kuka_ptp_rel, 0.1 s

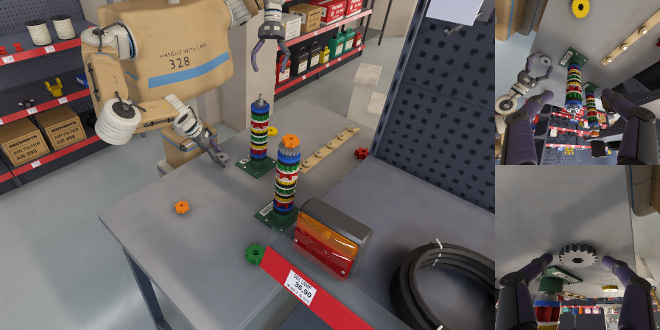R joints 73 27 -113 128 -37 -48 18, 274 -54 15, 29 46 -84, -85 53 0, 75, tips 0 -46 146, 0 45 146. L joints 133 47 -93 141 -64 19 55, 310 157 307, 29 -37 -88, 78 62 0, 74, tips 0 46 146, 0 -45 147. Torso joints 580. Base. Camera 987 -646 754, -53 55 -65, 71 70 1

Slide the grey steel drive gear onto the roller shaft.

R: GRIP(58.7)
R: SET_thumb({thumb_x 0.0, thumb_y 10.4, thumb_z -0.5})
R: SET_index({index_x 0.0, index_y -11.8, index_z -0.9})
